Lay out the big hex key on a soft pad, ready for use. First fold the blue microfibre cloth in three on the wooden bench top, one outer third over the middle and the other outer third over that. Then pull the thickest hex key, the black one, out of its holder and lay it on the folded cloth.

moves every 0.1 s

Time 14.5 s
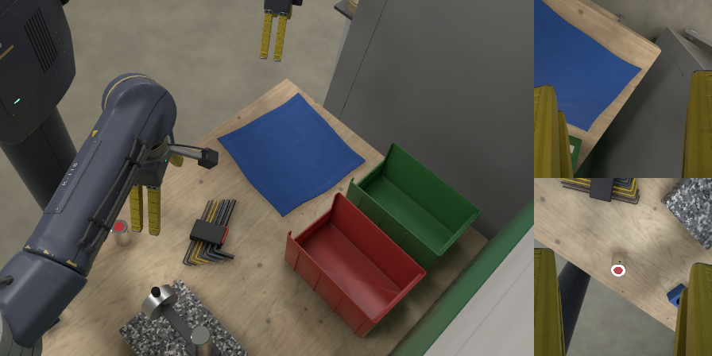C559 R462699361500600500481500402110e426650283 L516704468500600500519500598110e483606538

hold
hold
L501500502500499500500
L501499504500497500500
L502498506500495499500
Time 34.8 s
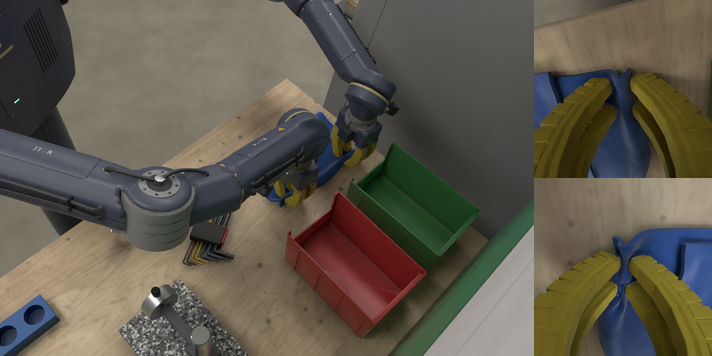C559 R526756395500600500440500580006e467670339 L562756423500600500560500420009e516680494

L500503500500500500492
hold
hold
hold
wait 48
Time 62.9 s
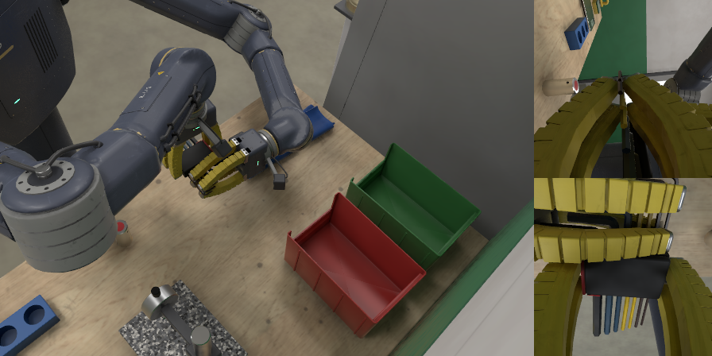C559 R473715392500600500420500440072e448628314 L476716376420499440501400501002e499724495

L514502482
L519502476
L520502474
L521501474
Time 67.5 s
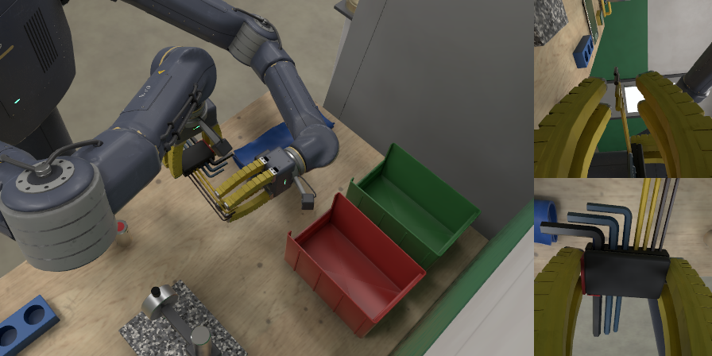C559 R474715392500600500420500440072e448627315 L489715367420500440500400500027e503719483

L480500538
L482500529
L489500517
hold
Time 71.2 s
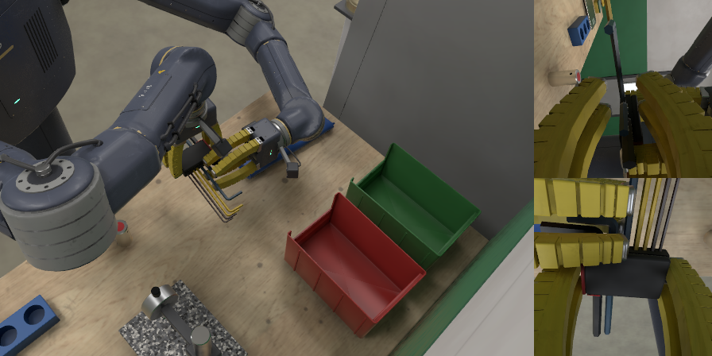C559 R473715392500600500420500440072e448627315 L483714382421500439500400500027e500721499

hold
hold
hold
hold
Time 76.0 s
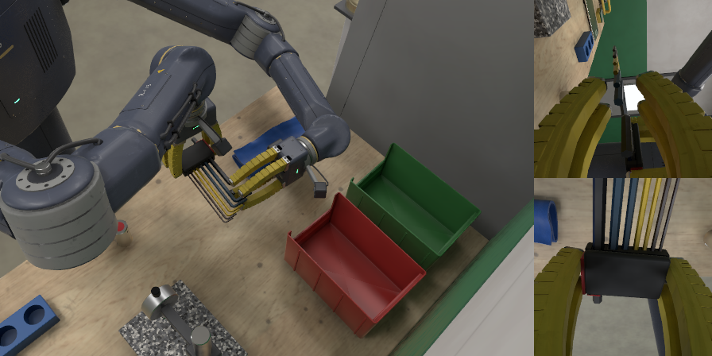C559 R473715392500600500420500440072e449627315 L496714372420500440500400500027e504717484

hold
hold
hold
L511500508
L521500516
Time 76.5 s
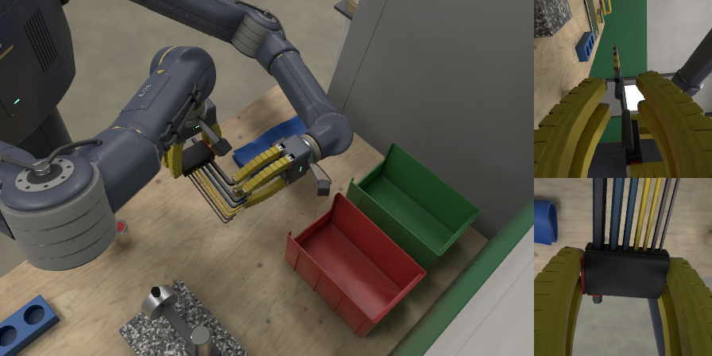C559 R473715392500600500420500440072e449627315 L499714374420500439500400500027e505717485

L525499521
L522499519502499500500
L517497514511493499500
L510494508520486498500
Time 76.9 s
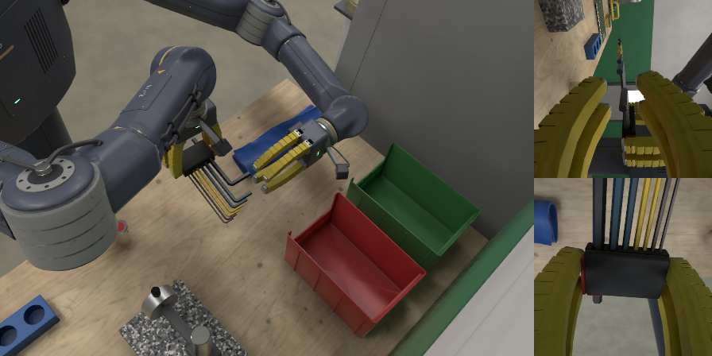C559 R474715392500600500420500440072e448627315 L507714380423505436500400493027e507712491

L506492506525483497500
L505491505526482497500
L505490505525482498500
L503490505525482498500
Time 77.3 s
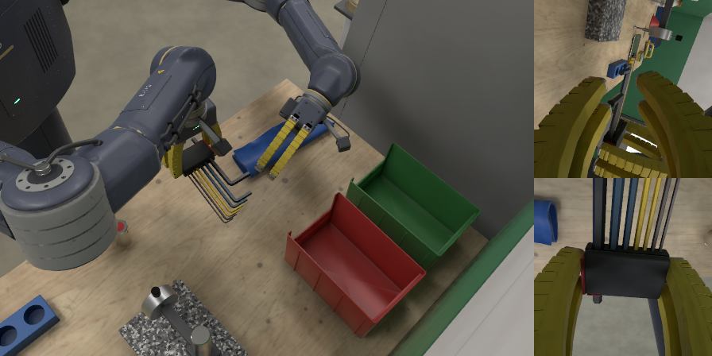C559 R473715392500600500420500440072e448627315 L510710383445538426503412453027e510699505

L499492505526482497500
L494493505526482497500
L491498504526482498500
L491503502526482498500
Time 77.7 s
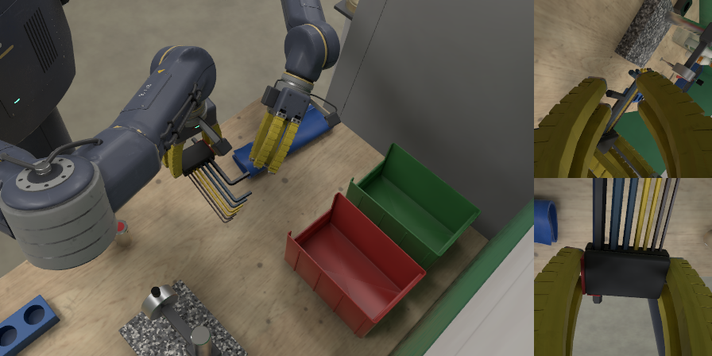C559 R473715392500600500420500440072e449627315 L507708384467567434516435426027e513678509

L492506500526482497500
L493508500526482497500
L495508500526482498500
L496508500526482498500
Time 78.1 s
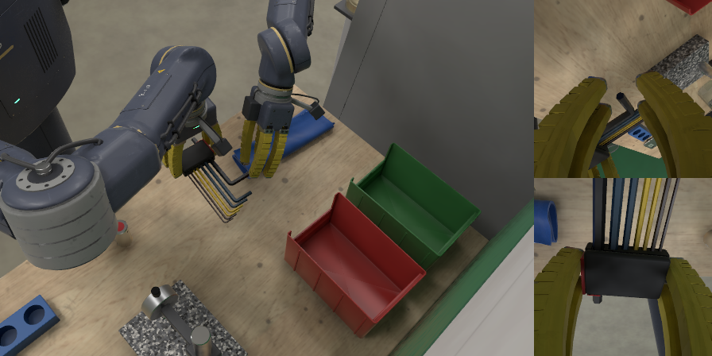C559 R473715392500600500420500440072e449627315 L505711385483587454533461414027e516660498

L496507500527482497500
L496508501526483497500
L497507501524484498500
L497506500521486499500e495474455
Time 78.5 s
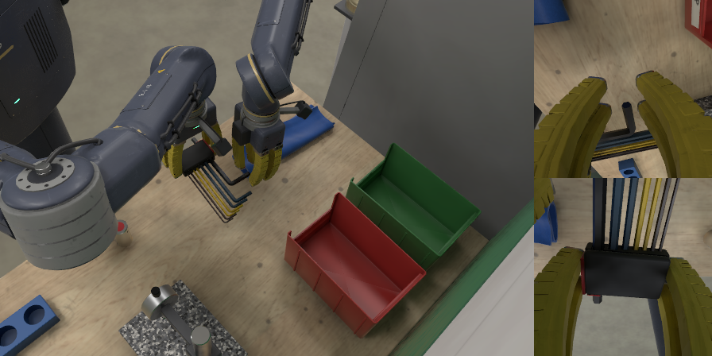C559 R473715392500600500420500440072e449627315 L504715385496599487555491417027e516646478

L497505499513492499500
L498504498
L499504500
L499504500500500500473
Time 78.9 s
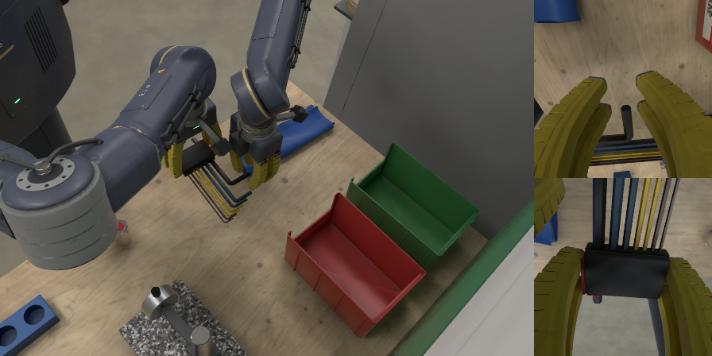C559 R474715392500600500420500440072e449627315 L503717385497600498561500420027e515643470

hold
hold
hold
hold
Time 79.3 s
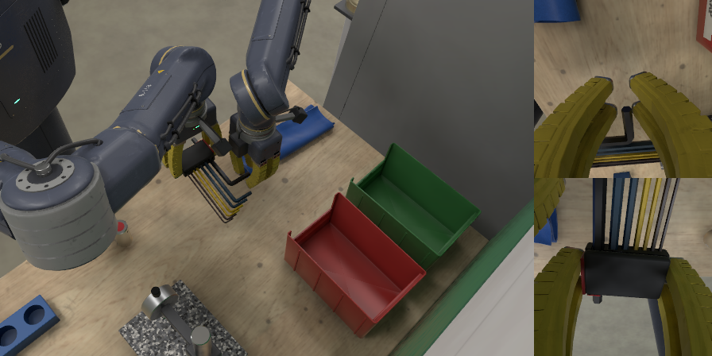C559 R473715392500600500420500440072e449627315 L503717385498600498561500420010e515643470

hold
hold
hold
L499500500
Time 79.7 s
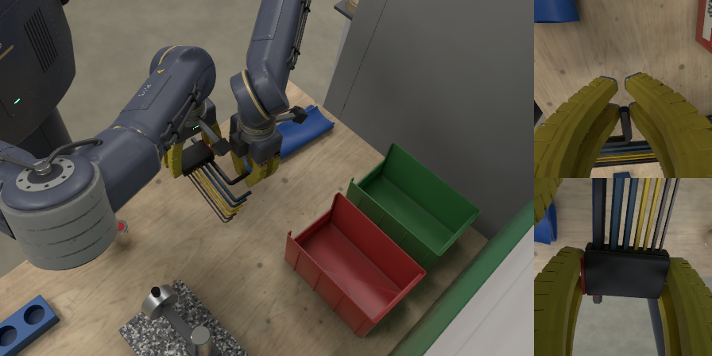C559 R473715392500600500420500440072e449627315 L503717385498600498561500420007e515643470

hold
hold
L502497496499500499500
L507494490498500498500
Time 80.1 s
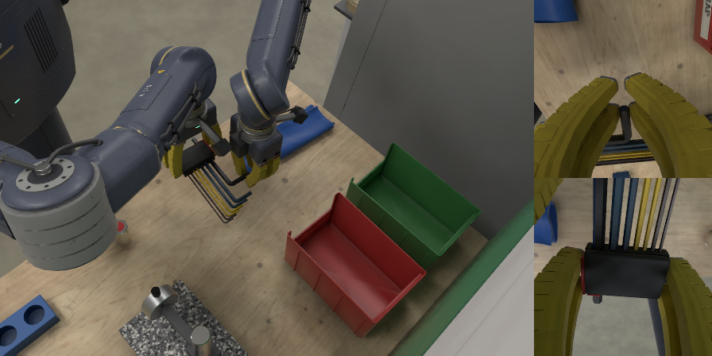C559 R474715392500600500420500440072e449627315 L503717384498600497560499420006e515643470

L512493484497500497500
L517494480495499497500
L516495480495499497500
L514495483
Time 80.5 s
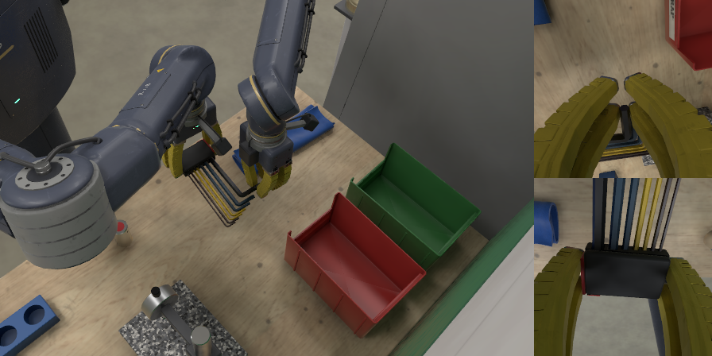C559 R474714392501600500420500440072e448627315 L509714376502600492560492421006e514643466

L514495483498500498500
L514496484
L509497490499500499500
hold
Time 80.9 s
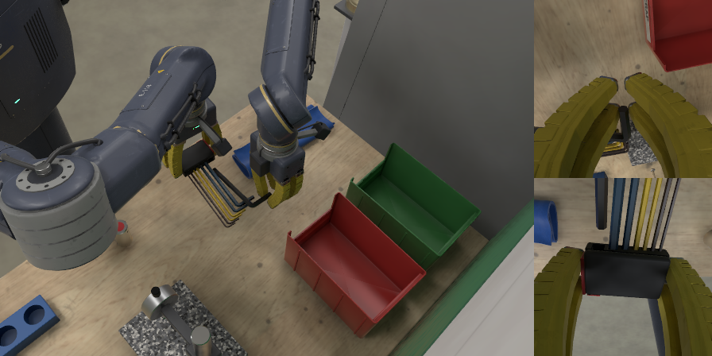C559 R473715392500600500420500440072e449627315 L514713370503599490560490421006e514643462

hold
hold
hold
hold
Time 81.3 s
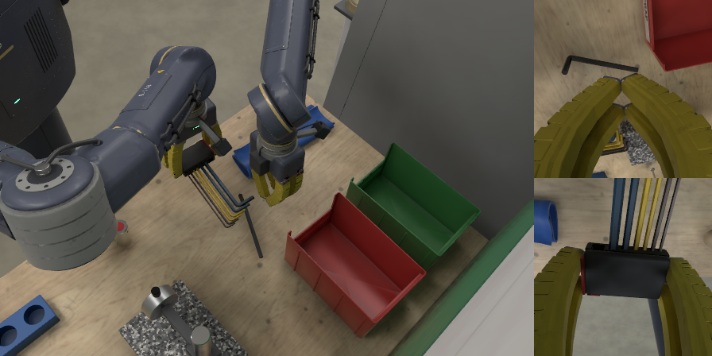C559 R473714392500600500420500440072e448627315 L514712370503599490560490421000e514642462

hold
hold
hold
hold
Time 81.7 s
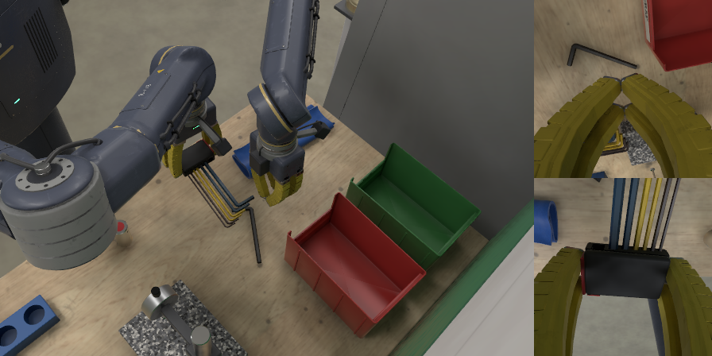C559 R473714392500600500420500440072e448627315 L514713370503599490560490421000e514642462

L502500502490508501538
L504500504480515502500
L506499507476518502500
L504498505476519502500
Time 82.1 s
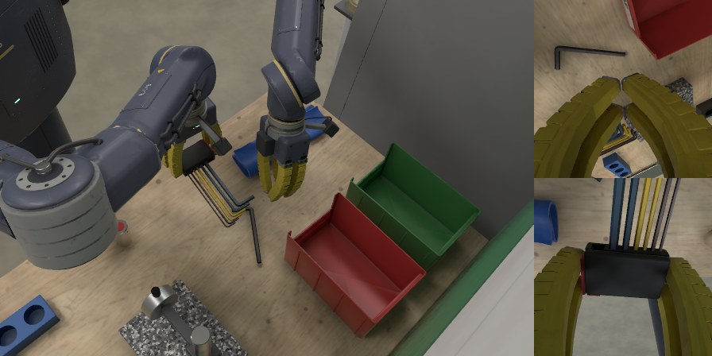C559 R473714392500600500420500440072e449627315 L515712372496593464543469415007e517652477

L504498506476519503500
L505499508476518503500
L505500509475518503500
L503501510475518503500
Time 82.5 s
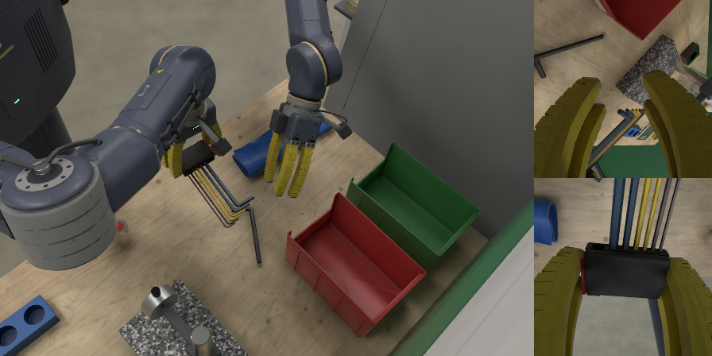C559 R473714392500600500420500440072e448627315 L517712375477575438522442422039e517670495

L500502510476518503500
L496502509476518503500
L492503507475519503500
L491505507475519503500
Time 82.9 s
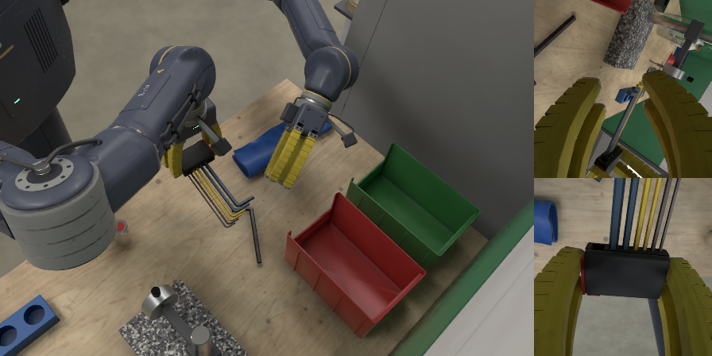C559 R473714392500600500420500440072e448627315 L515713379455549425507418443039e513689504

L489505505476518503500
L487504504476518503500
L486504504476519503500
L487504503476519503500
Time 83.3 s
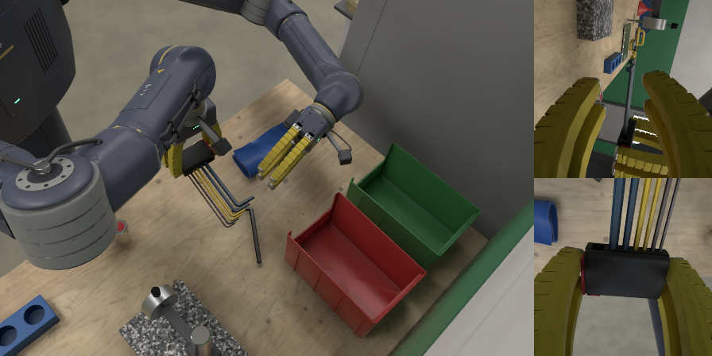C559 R474714392500600500420500440072e449627315 L510714381433520428499403474039e508705500

L488504502476519503500
L486504499477517503500
L476502488486511502500
L466501477
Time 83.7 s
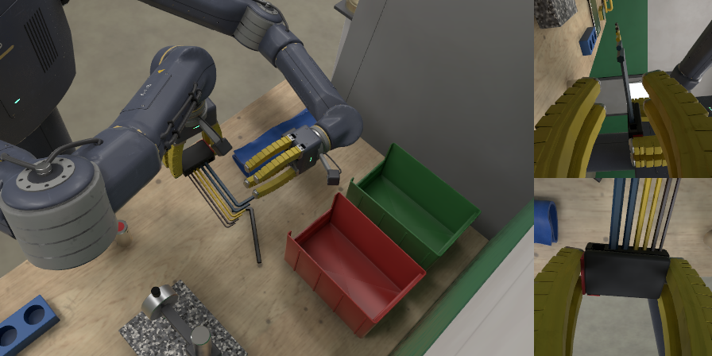C559 R474715392500600500420500440072e448627315 L503716380420500440500400499039e506714489

L466500474499501500500
L473501478500500500461
L485501488
L495500496
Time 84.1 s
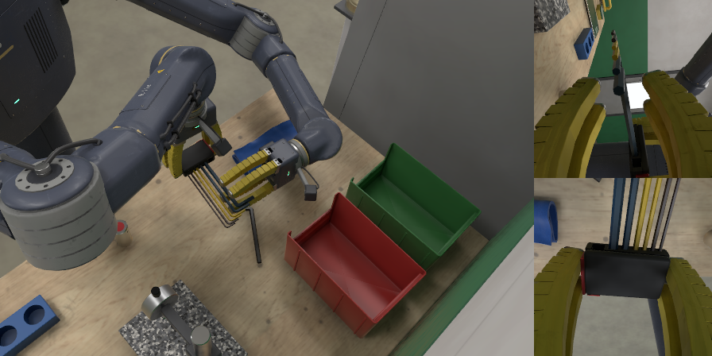C559 R473714392500600500420500440072e448627315 L491716371419500441500400500037e504718485

hold
hold
hold
hold
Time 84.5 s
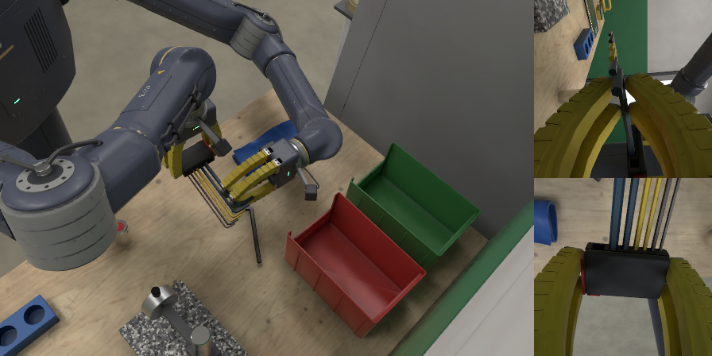C559 R473715392500600500420500440072e449627315 L492715371420500441500400499007e504718485

hold
hold
hold
L494501506
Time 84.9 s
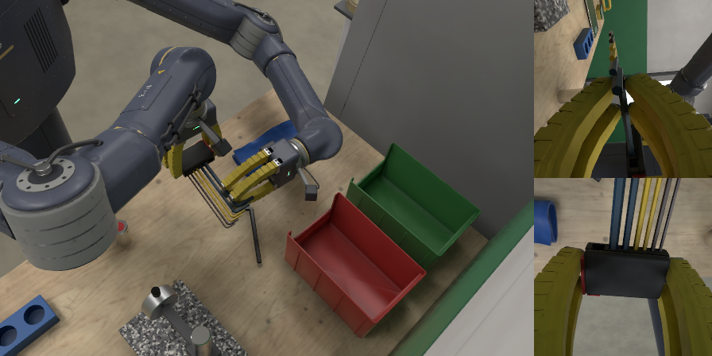C559 R473715392500600500420500440072e449627315 L491715371420500441501400499005e504718485

L488500513
L486500517
L486500518
L486500517
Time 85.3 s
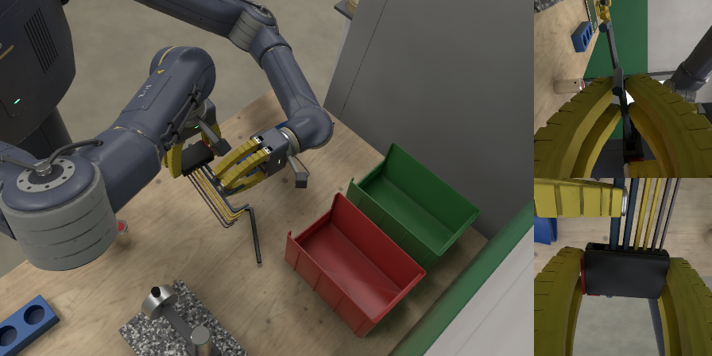C559 R473715393500600500420500440072e449627315 L487715378420500440500400499006e502720493

L486500515499501500522
L490500510
L494500505
hold
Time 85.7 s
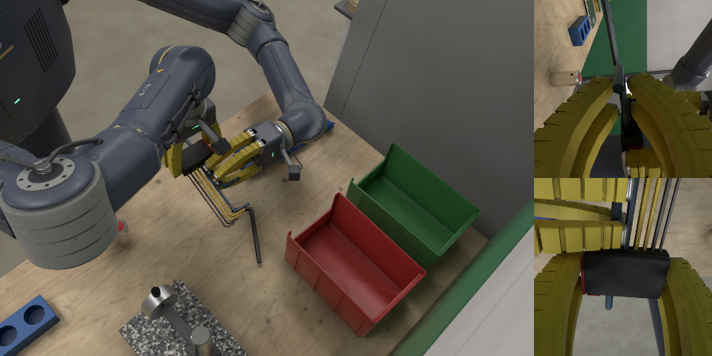C559 R473714392500600500420500440072e449627315 L484715381420500440500400500017e501721497

hold
L500500500
hold
hold
L510500489
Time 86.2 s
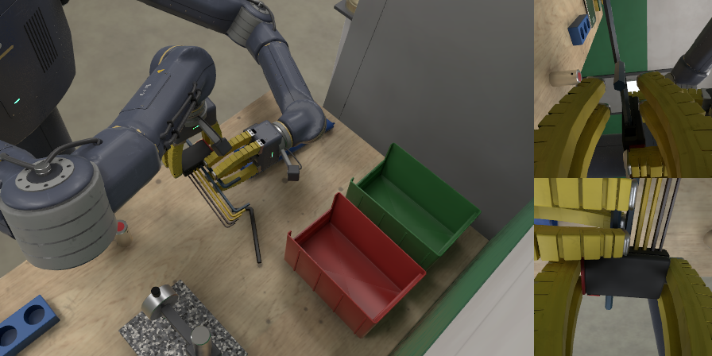C559 R474714392500600500420500440072e448627315 L483715382420500441500400500029e501721497

L519500479
L518500477500500500504
L512500483
L506500490
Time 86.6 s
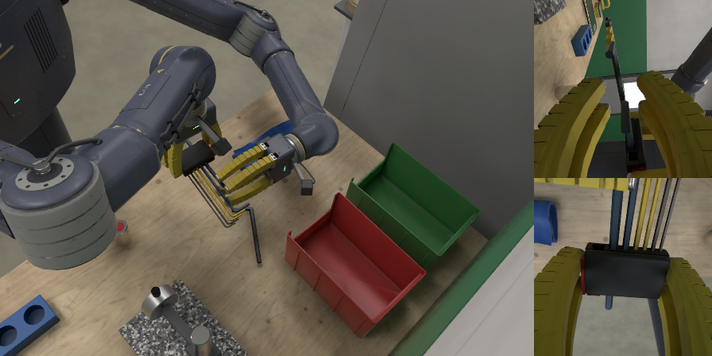C559 R473714392500600500420500440072e448627315 L490715373419500441500400500029e503719487

hold
L500501500500500500497
L500500500500500500466
L500500500
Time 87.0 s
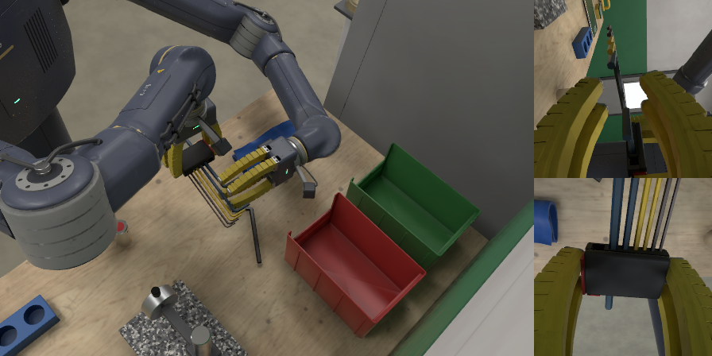C559 R474714392500600500420500440072e449627315 L491715372419500441500400500034e503719486

hold
hold
hold
hold
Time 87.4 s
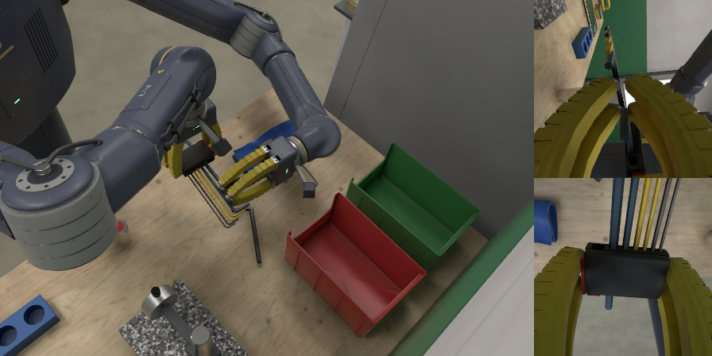C559 R473715392500600500420500440072e448627315 L491715372419500441500400500006e503719486

hold
hold
hold
hold
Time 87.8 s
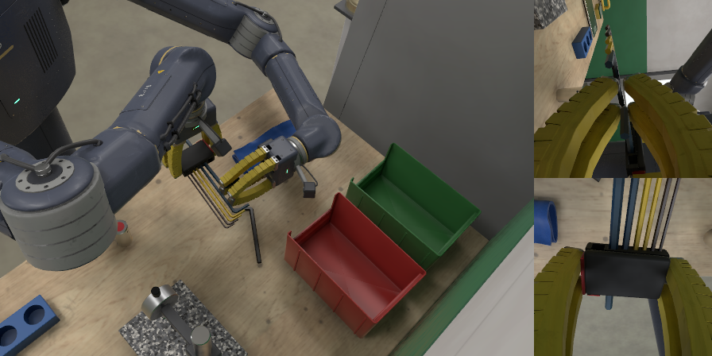C559 R473715392500600500420500440072e448627315 L491715372419500441500400500004e503719486

L494501506
L489500513
L485499518
L484498519
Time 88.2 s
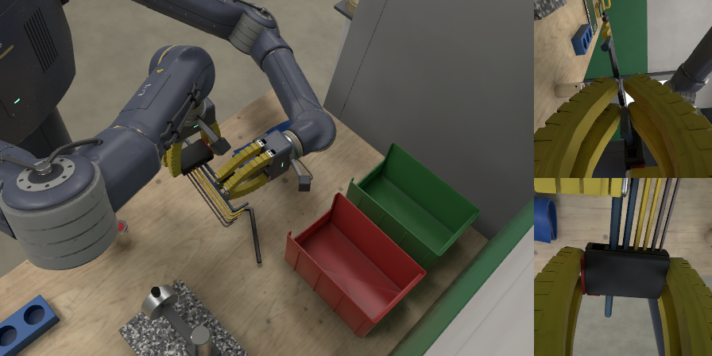C559 R473715393500600500420500440072e449627315 L489715375420500440500400500004e502720491

L484498518500501500500
L486498516500501500524
L490499511
hold
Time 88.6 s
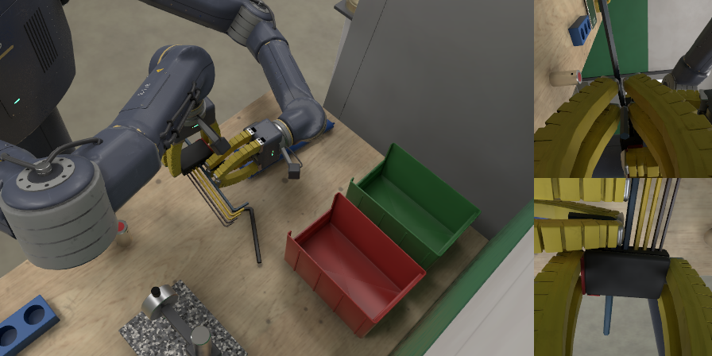C559 R473714393500600500420500440072e449627315 L483714382420500440500400500008e501721498

hold
hold
hold
hold
hold
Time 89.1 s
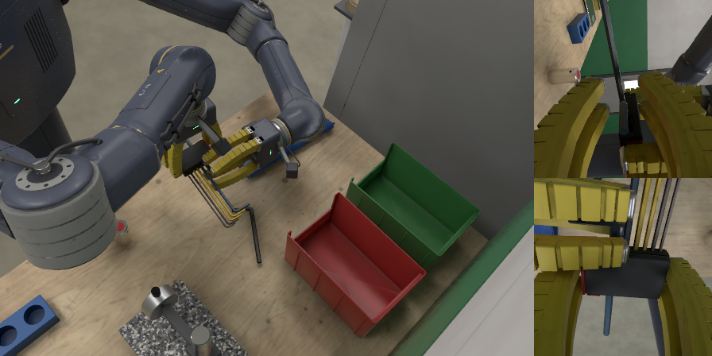C559 R474714392500600500420500440072e448627315 L483714383420500441500400500031e501721499

L509499482500500500503
L517499465
L517499463500501500500
L514501473
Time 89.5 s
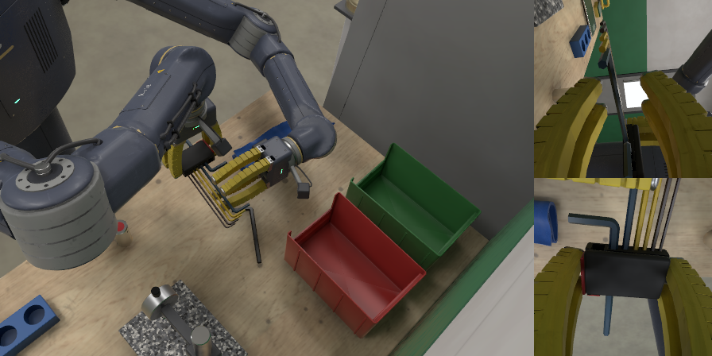C559 R473714392500600500420500440072e448627315 L489714370419500442500400500035e503719486

L508501485
L502501494
hold
L500500500500500500465
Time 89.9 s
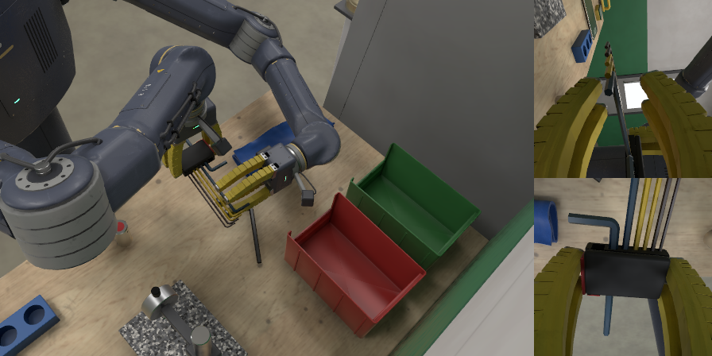C559 R474714392500600500420500440072e449627315 L490714368419500441500400500035e504718481

hold
hold
hold
hold
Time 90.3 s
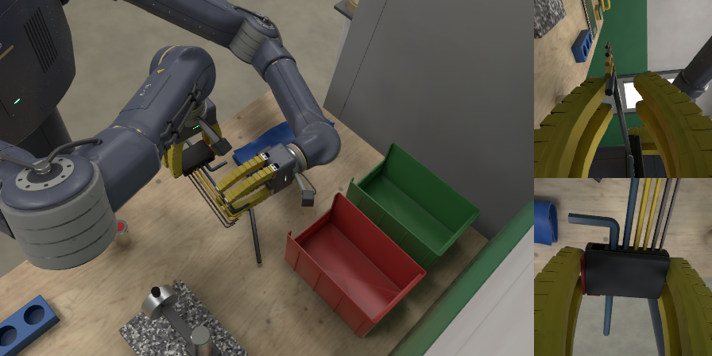C559 R473714392500600500420500440072e449627315 L490714368419500441500400500017e504718481

hold
hold
hold
hold
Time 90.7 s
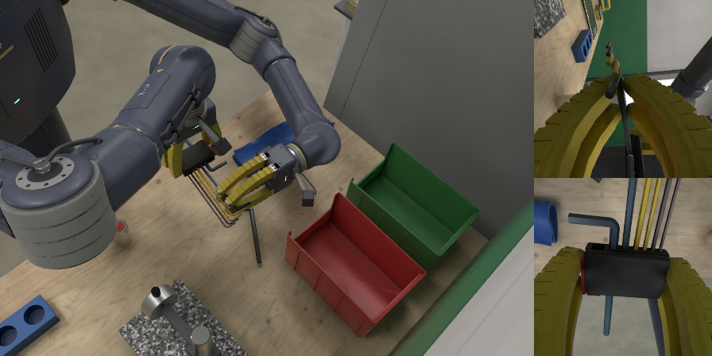C559 R473714392500600499420500440072e449627315 L490714368419500441500400500004e504718481

hold
L496500507
L491500514
L487499517
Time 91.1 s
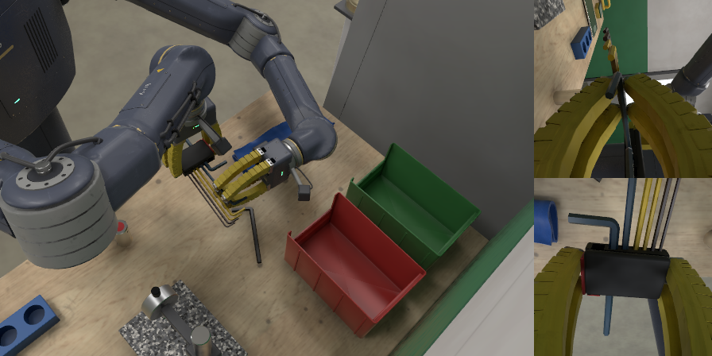C559 R473714392500600500420500440072e449627315 L487714371419500441500400500004e503719485

L487499516
L487500515
L488500515500500500522
L491500511
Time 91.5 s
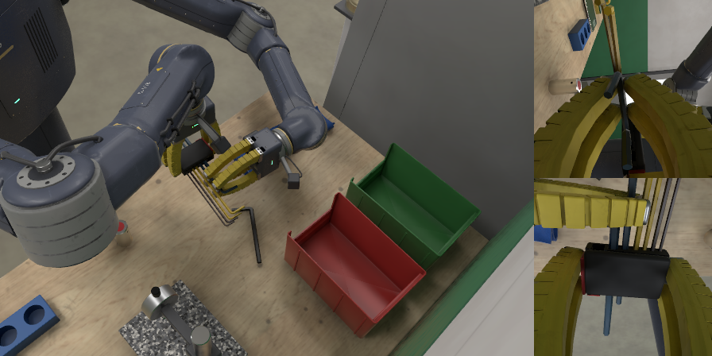C559 R473714393500600500420500440072e449627315 L483714377420501440500400500004e502721493

hold
hold
hold
hold
hold
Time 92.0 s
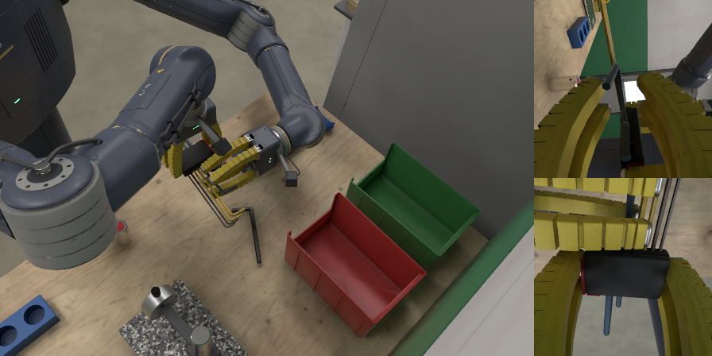C559 R474714392500600500420500440072e449627315 L482714378419500441500400500029e501721494

hold
L507500490
L514501481500500500504
L515501480500499500500
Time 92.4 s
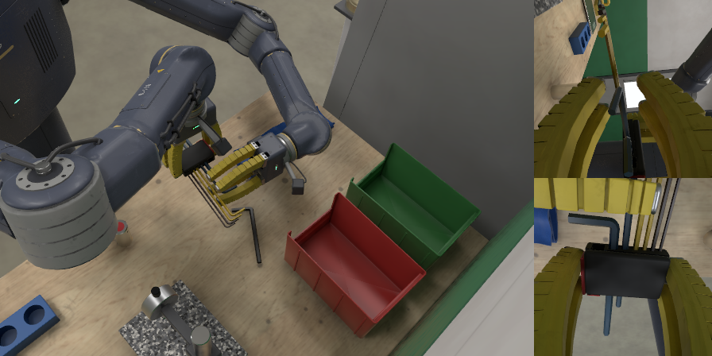C559 R474714392500600500420500440072e449627315 L486714373419500441500400500029e502720489

L512501486
L507501493
hold
L500500500500500500496
L500500500500500500466
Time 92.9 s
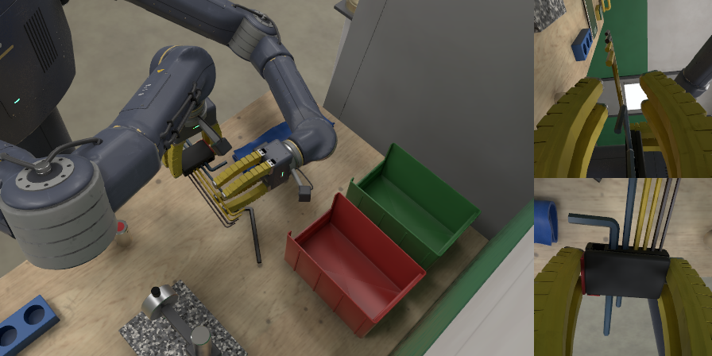C559 R473714392500600500420500440072e449627315 L488715370420500440500400500034e503719485

hold
hold
hold
hold
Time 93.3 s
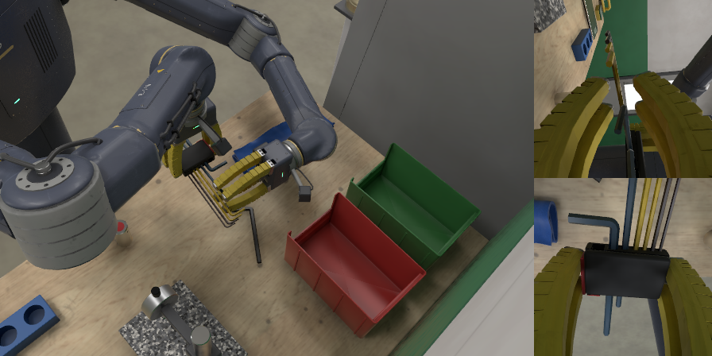C559 R473714392500600500420500440072e449627315 L488715370420500440500400500016e503719485

hold
hold
hold
hold
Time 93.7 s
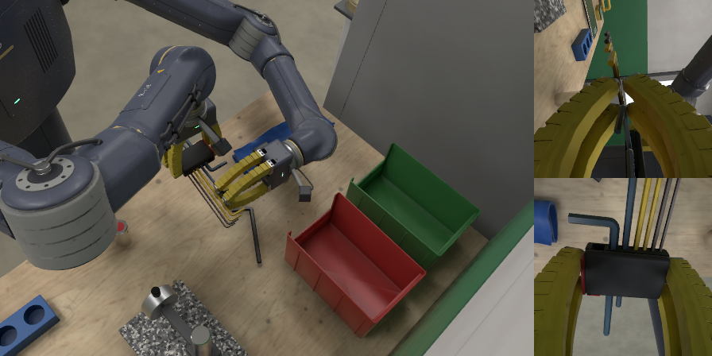C559 R473715392500600500420500440072e449627315 L489715370420500440500400500003e503719485

hold
L494499507
L488498515
L485499519
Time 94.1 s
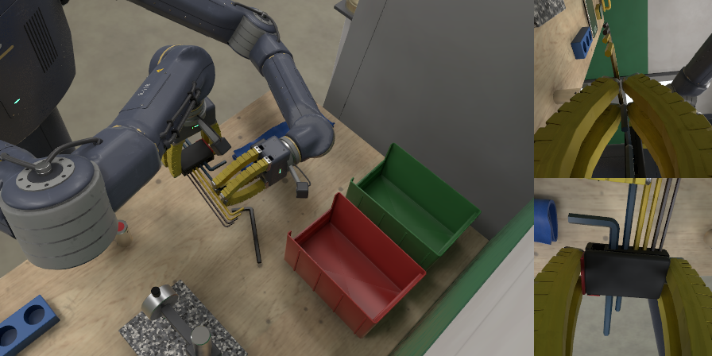C559 R473714393500600500420500440072e449627315 L487714372420500440500400500002e503720488

L484500519
L485500518
L486500517500501500524
L491499511
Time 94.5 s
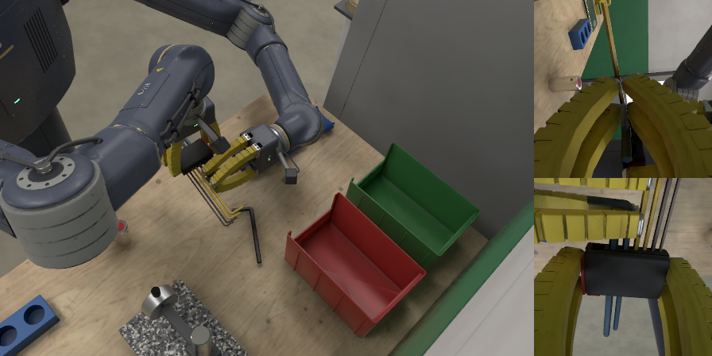C559 R473714393500600500420500440072e449627315 L482715379420501439499400500002e501722496

hold
L496500503
L498500501499500500500
hold
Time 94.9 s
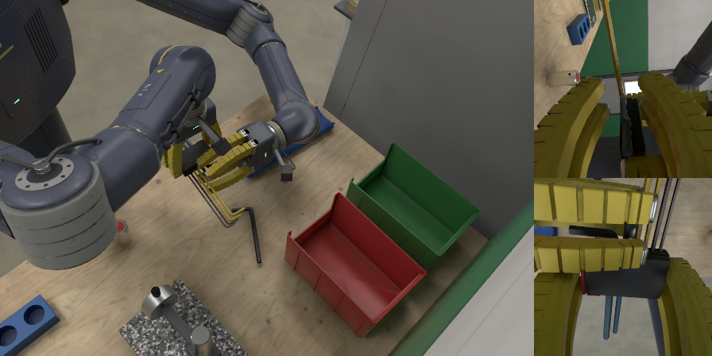C559 R473714392500600500420500440072e448627315 L480715381420501440500400500031e500722498

hold
hold
L510502480500500500503
L519504462
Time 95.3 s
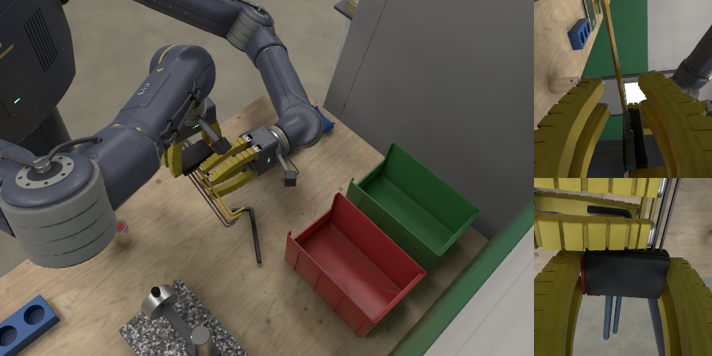C559 R473714392500600500420500440072e449627315 L482715378420500440500400501031e501722494

L519504459
L516503469
L509502482
hold
